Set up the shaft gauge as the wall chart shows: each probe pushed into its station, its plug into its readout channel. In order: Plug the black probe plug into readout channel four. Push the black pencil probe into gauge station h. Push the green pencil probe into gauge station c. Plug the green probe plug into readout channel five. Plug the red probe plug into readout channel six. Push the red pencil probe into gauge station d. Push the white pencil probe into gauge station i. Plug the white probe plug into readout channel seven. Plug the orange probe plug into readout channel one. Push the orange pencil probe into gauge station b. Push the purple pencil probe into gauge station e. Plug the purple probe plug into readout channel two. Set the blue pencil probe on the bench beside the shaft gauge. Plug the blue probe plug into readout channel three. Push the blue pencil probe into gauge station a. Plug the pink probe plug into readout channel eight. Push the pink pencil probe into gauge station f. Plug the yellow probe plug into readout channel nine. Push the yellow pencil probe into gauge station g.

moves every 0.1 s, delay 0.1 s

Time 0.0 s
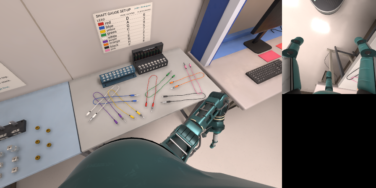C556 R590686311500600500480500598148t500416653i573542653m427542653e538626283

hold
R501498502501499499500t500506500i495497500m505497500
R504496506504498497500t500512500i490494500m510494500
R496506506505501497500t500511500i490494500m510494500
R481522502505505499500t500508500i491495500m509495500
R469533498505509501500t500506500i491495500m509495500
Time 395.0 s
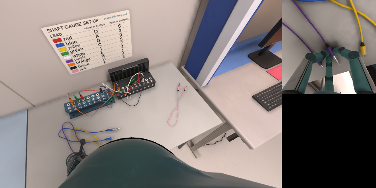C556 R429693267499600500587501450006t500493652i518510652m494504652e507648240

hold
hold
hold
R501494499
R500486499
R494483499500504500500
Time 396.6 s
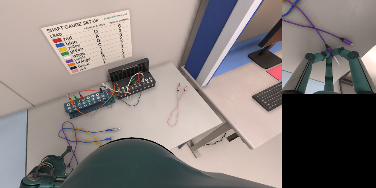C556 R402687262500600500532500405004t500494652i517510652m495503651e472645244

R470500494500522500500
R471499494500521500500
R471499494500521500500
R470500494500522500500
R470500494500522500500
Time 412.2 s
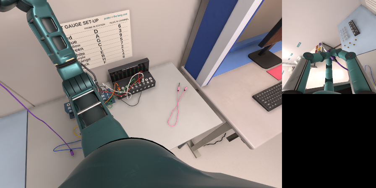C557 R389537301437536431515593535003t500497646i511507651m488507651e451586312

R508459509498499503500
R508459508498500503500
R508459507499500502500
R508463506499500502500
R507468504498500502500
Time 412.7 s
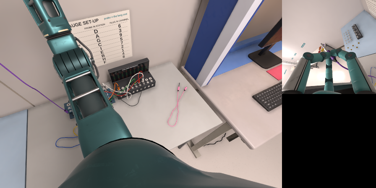C557 R394512306436531430510594532003t500497646i511507651m488507651e453563317

R506475503499500502500
R505481503
R503488502499500501500
R502493501
R501496500
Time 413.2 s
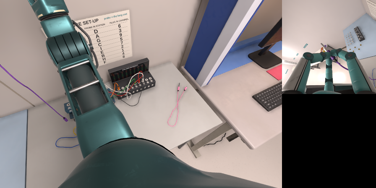C556 R396503307436529429508595531003t500497646i511507651m488507651e455555318

hold
hold
R500500500
hold
hold
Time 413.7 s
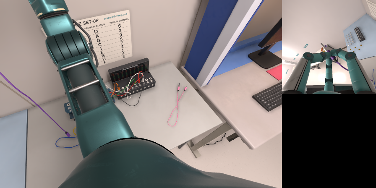C556 R396503307436529429508595531003t500497646i511507651m488507651e455555318

hold
hold
hold
hold
hold
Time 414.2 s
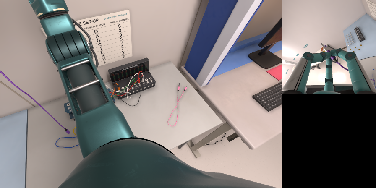C556 R396503307436529429508595531003t500497646i511507651m488507651e455555318

hold
hold
hold
hold
hold
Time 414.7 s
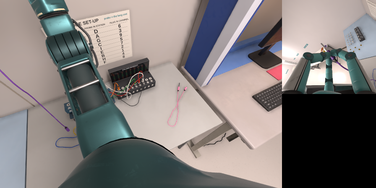C557 R396503307436529429508595531003t500497646i511507651m488507651e455555318

R498507495501498499500
R496514490501495498500
R494518487501494498500
R494520486502493498500
R494522485502493498500
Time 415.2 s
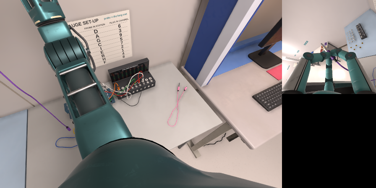C557 R394510302443532424508594534003t500497646i511507651m488507651e451559316

R494522484502493498500
R494523483502492497500
R494525482502492497500
R494531477502490496500
R495537471503487496500
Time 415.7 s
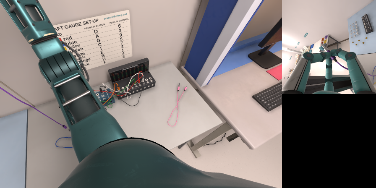C557 R391524291457537418508592538003t500497646i511507651m488507651e444569311

R497539467503486495500
R501539466503485494500
R506537466504485494500
R510536465504485494500
R512535465504484494500
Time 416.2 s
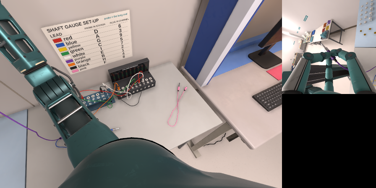C556 R394546273484546413505589546003t500497646i511507651m488507651e436583300

R514533465504483494500
R515533464504484493500
R516533464504484493500
R517533464504484493500
R516532465504484493500
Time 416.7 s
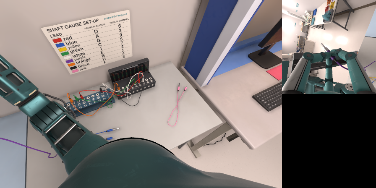C556 R403564253517552416501585553003t500497646i511507651m488507651e431597286

R515529468504486494500
R513525473503488495500
R511520479502491496500
R508515484502493497500
R506510490501495498500
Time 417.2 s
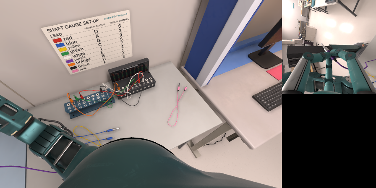C556 R410577240538554425497582558003t500497646i511507651m488507651e430607274

R504506494500497499500
R502503497
hold
hold
hold
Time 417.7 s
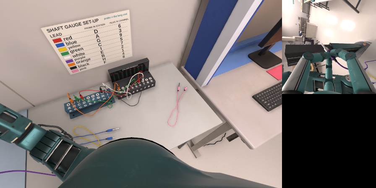C556 R411579238541554426496582558003t500497646i511507651m488507651e430609272

hold
R497508501502503504500
R493519501504507508500
R488530502506511512500
R484537503507513515500
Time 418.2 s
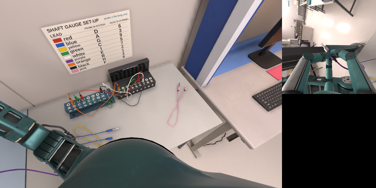C556 R408587238527562426493578562003t500497646i511507651m488507651e433612273

R482543505508515518500
R481546507510516520500
R481546511511515520500
R481546513512515520500
R482546517513514520500
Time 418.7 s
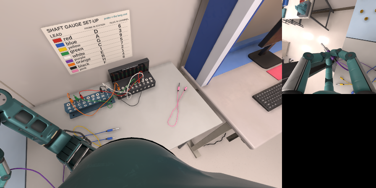C556 R396612243482576437488561578003t500497646i511507651m488507651e445626271

R484546521515513519500
R488546525517511519500
R492546528518509519500
R497544531520507517500
R501542534522505516500
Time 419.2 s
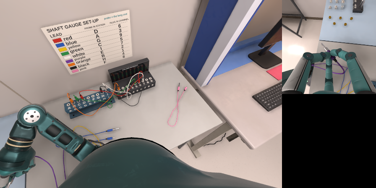C556 R389638258445578469488529595003t500497646i511507651m488507651e462638265

R505539537524502515500
R509535540524500514500
R513529542524499513500
R516523544525498512500
R518513549526497511500
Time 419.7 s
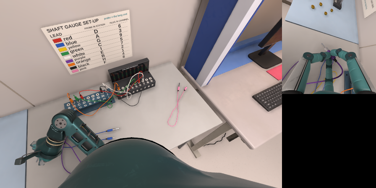C556 R394655281426567502487482598003t500497646i511507651m488507651e478645259

R519505553526496511500
R521497557525495511500
R523491560525495510500
R524485563526495508500
R525483563526494506500
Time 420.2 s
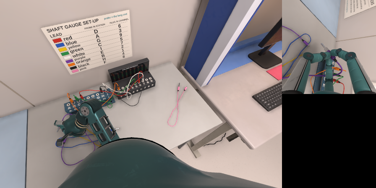C556 R405653314413545521486437577003t500497646i511507651m488507651e484645264

R524482562526492503500
R523483560526491500500
R518486556524489496500
R513489551522487492500
R507491544520485489500
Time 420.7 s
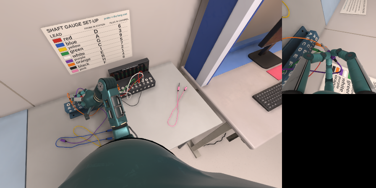C556 R416645342410536522475413542003t500497646i511507651m488507651e484640279

R503493538518483487500
R499494531515482485500
R497494526512482484500
R495494520510481484500
R496494516508481483500
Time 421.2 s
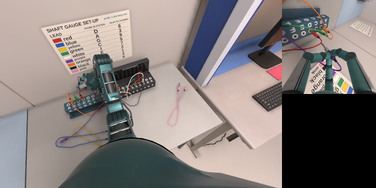C557 R417642361418557502443418499003t500497646i511507651m488507651e475621302

R498496509505483484500
R500500503503485486500
R502508498500489489500
R503514495498493492500
R503515495498496495500
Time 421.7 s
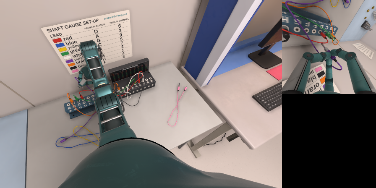C556 R418645362435574486428433480003t500497646i511507651m488507651e468610309

R502512496498499497500
R501507497
R500502499
hold
hold
hold
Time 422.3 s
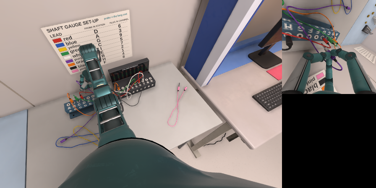C557 R418649361437576484427435481003t500497646i511507651m488507651e468610308

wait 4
R499501502
R498503504500500501500
R498507504
R499510503
R500512501499500501500
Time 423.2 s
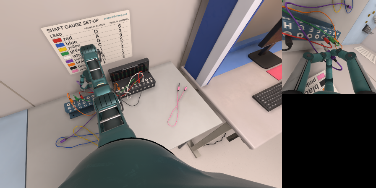C557 R417652362436575483427434481003t500497646i511507651m488507651e468609309

R500513499
R501512497
R502510497
R502507497
R501504497
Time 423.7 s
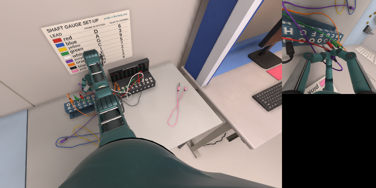C557 R418657361436575483428433481003t500497646i511507651m488507651e469612308

hold
hold
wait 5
R501501500
R501503499501500500500
R501504499t500501500i484491490m516491491
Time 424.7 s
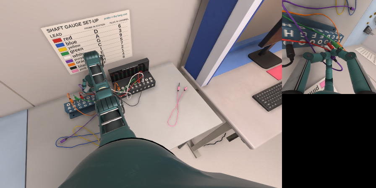C557 R418658361436575483428434481003t500497646i511507651m488507651e469613307

R500504500
R500504500
R500505500i483490490
R501506500t500502499
R501506500
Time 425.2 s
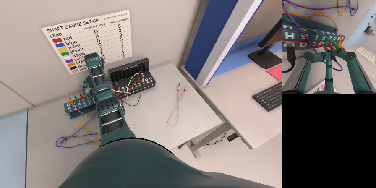C557 R418661361436575483428434481003t500497646i511506651m488507651e469613307

R500506500
R500506500m517490490
hold
hold
hold
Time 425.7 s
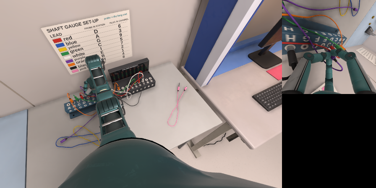C556 R418663361435575484428433480003t500497646i511506652m488507651e469614307

Rt500501500m516491490
R499500500t500497501i489493493m511494493
R499498500501500495500t500489504i499499498m501499498
R498497499502500490500t500483506i506503501m495503501
R497496499503500488500i507504501m494504501
R496496499503500487500i507504501m494503501
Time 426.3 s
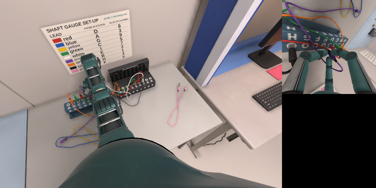C557 R418662361443581485422441479016t500484651i514508652m485508652e467612306

R496495499503500487500i503502501m497502501
R495495499503500488500t500499500m499500500
R495496499503500488500
R495497499503500489500
R496497499502499493500
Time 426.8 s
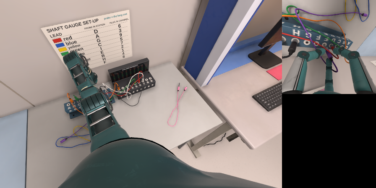C557 R416660360465593491410463476025t500479652i519511653m482511652e456605306

R498499499
hold
hold
hold
hold
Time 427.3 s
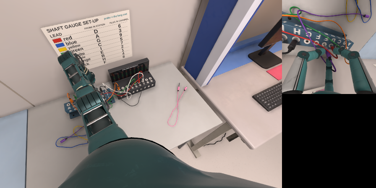C557 R416660360467594491409465475025t500479652i519511653m482511652e455604306

hold
Rt500505500i495497499m504498500
hold
Rt500505500i495497500m504498500
Rt500505500i496498500m504498500
Rt500505500i496498500m504498500
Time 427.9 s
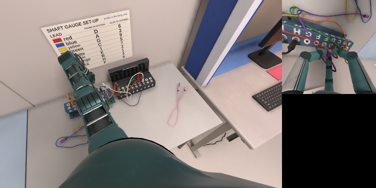C556 R416660360467594491409465475015t500485653i514508653m485508652e455604306

Rt500500499i495497500m501500500
Rt500499499i495497499
Ri494496499m500500499
Ri493496499
hold
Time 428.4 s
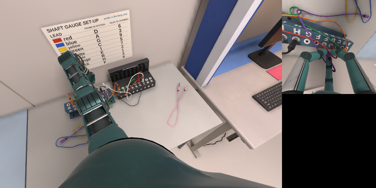C556 R416660360467594491409465475013t500485652i511506654m485509653e455604306

Ri493496498
Rt500505498i490494494m508495496
Rt500514493i480488486m519489489
Rt500515492i480488484m521488487
Rt500515492i480489485m521488487
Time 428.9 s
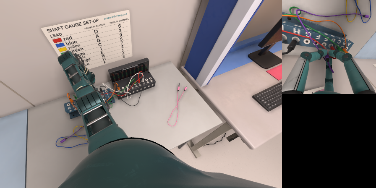C556 R416660360467594491409465475006t500487651i505503651m486508652e455604306

Rt500517490i479488483m523487484
Rt500520489i476486480m526485481
Rt500523486i473484476m529483477
Rt500525484i471483473m532482474
Rt500522487i474485477m528484478
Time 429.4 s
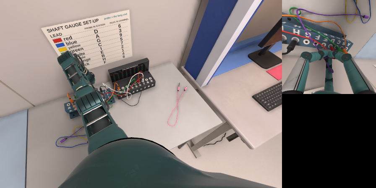C556 R416660360467594491409466475003t500488651i503502650m488507651e455604306

Rt500524484i471483473m531482474
Rt500527482i469482469m534481470
hold
Rt500519488i479488480m525485480
Rt500503497i499499495m508495494
Rt500492502i514508502m494503501
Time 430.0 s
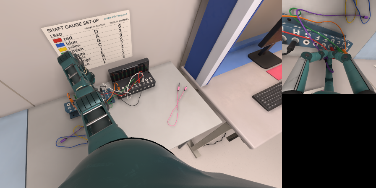C556 R416660360467594490409466475002t500488650i503502649m489506651e455604306

Rt500490503i517510503m492505502
R502500503501501500500t500489503i517510504m492505502
R501500501t500494501i507504502m494504501
Rt500499500i501501500m498501500
Rt500502500i498499500m501500500
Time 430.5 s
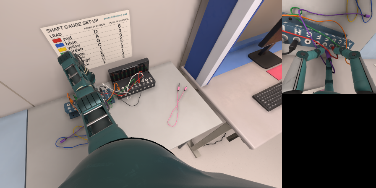C557 R416660360467594491409466476030t500477653i520512653m480512653e455604306

hold
hold
R500500501
R501500502
R501499502
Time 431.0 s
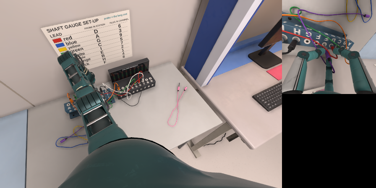C557 R416660360467594491409466476026t500479653i518511653m481511653e455604306

R501499502
R501499503
R501499503
hold
hold
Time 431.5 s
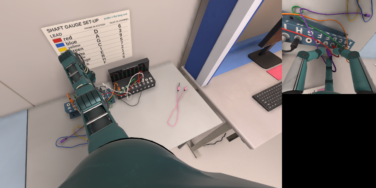C557 R416659362467594491409466476026t500479653i518511653m481511653e455602307

hold
Rt500506500i495497500m505497500
hold
Rt500506500i495497500m505497500
Rt500506500i495497500m505497500
Rt500506500i495497500m501500500
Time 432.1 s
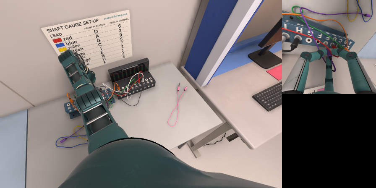C556 R416659362467594491409466476014t500486653i514508653m486508653e455602307

Rt500506500i494496499m500500499
Rt500500499i492496498
Rt500503499i495497498m503498499
Rt500514492i481489488m518489490
Rt500525485i469482476m532482478
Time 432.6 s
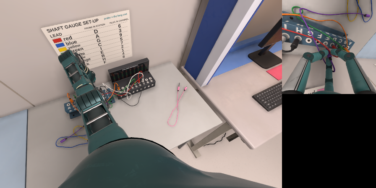C556 R416659361467594491409466476010t500491652i511507654m484509654e455603307

Rt500524484i468482474m533481475
Rm534480474
Rt500524483i468481472m537479470
Rt500526481i465480468m539477466
hold
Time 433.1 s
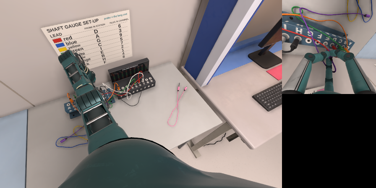C556 R416660361467594491409466476004t500495650i508505651m485509653e455603307

hold
hold
R502499498
R504500495
R504503495t500523484i468481472m537479470
R503507497t500518488i473484479m532481477
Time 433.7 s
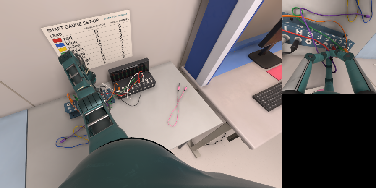C557 R417660360467594492409466476004t500496650i508505651m485509653e456606305

R502510498t500521485i470483474m535480472
R502513498t500523482i467481470m538478468
R501515499t500525481i466480468m539477466
R500514500
R500516498t500524482i466480469
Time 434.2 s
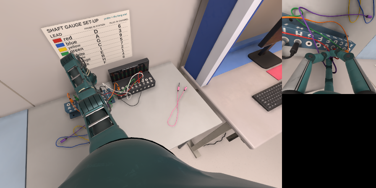C556 R417662361466594493410465475003t500497649i508505651m485508653e456606306

R500518498
R500521498t500523483
R500523498m538478467
R497519497
Rt500518486m535480470
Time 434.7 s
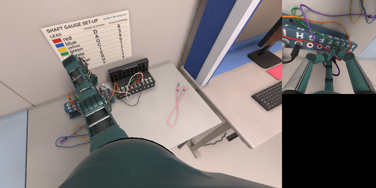C556 R417665362465593493410465475001t500501647i510506651m488507651e455606307

hold
hold
R497513496m535480470
R497508496
R496503496t500516488
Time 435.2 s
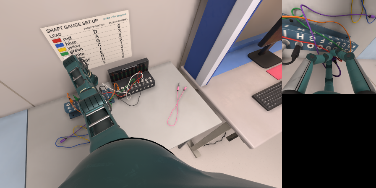C556 R417665361466594493409465476002t500503645i510506652m489507651e456607306

R496500496
R496498496i464479467
R496497496m535480469
R495497496499499500500
R495497496
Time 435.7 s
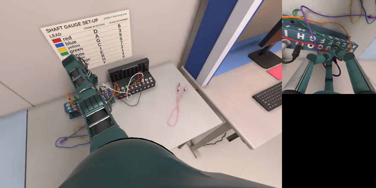C557 R418664360467594492409466476001t500503646i510506652m489506652e456606305

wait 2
Rt500513490i467481472m532482473
Rt500499498i481489486m518489486
R495497495t500482505i501500498m500500498
Rt500477507i508505501m493504501
R496497496t500475508i510506501m492504501
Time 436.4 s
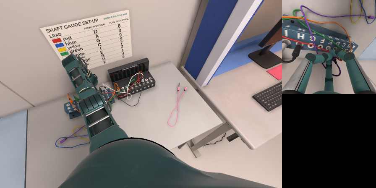C557 R418664360467594492409466476004t500494648i510506651m488507651e456606304

Rt500489503i510506501m493504501
Rt500497501i504502501
Rt500501500i500500501
R501500501i498499500m501500500
R501499501
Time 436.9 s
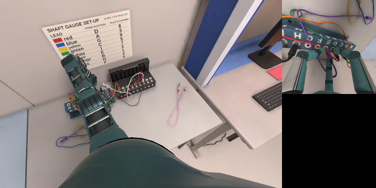C556 R418664360467594491409466476028t500478653i519511653m480511652e456606305

R500499500
R498498500m501499500
R497498500
R497498500
R497499501
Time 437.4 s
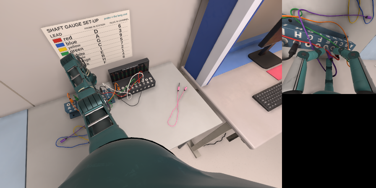C556 R417663360467594491409466476025t500479653i518511652m482510652e456606306

R497499501
R498498501
hold
hold
hold
